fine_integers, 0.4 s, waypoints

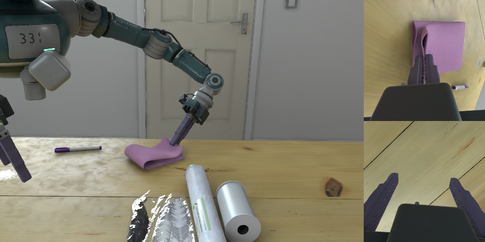R 313 -149 137, 1 31 -95, 100 -4 0, 80. L 265 330 31, -1 -74 -67, 0 -67 74, 3. Camera 960 -378 452, -65 69 -33, 72 69 2
31330,-14892,13686,-20919,-20178,-3268,7988,26473,32971,3088,23031,-43,-106,288

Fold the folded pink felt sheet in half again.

31308,-14902,13665,-20920,-20177,-3267,7988,26464,32975,3093,23024,-37,-101,1588
